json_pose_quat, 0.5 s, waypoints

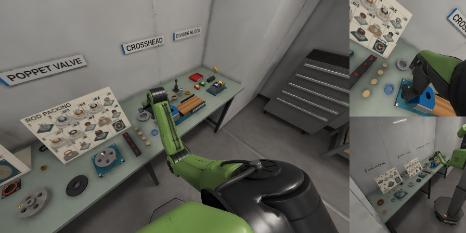R 592 -101 190, 0 0 -100, 98 18 0, 35, tips 14 12 112, 15 82 113, 6 43 74, -10 40 66. Base. Head -26 49. Camera 120 -34 689, 59 -29 -75, -44 -90 0
{"arm": {"position": [0.592, -0.101, 0.190], "rotation": [0.001, -0.639, -0.770, -0.001], "gripper": 0.035, "thumb": [0.014, 0.012, 0.112], "index": [0.015, 0.082, 0.113], "middle": [0.006, 0.043, 0.074], "ring": [-0.010, 0.040, 0.066]}, "base": [0.000, 0.000, 0.000], "head": [-0.451, 0.849]}

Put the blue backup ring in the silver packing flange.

{"arm": {"position": [0.589, -0.102, 0.031], "rotation": [0.000, -0.646, -0.763, 0.001], "thumb": [0.015, 0.012, 0.112]}}
